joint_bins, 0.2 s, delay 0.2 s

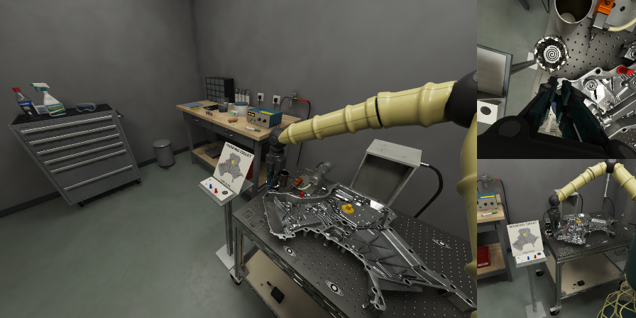R joints 128 24 42 98 125 60 -89, 767 -105 113, -1 0 -100, -66 -76 0, 10. Torso joints 505. Base. Camera 140 8 616, 85 8 -52, 9 -100 0

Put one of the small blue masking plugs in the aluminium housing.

128 128 128 128 128 128 128 0 128 128 128 128
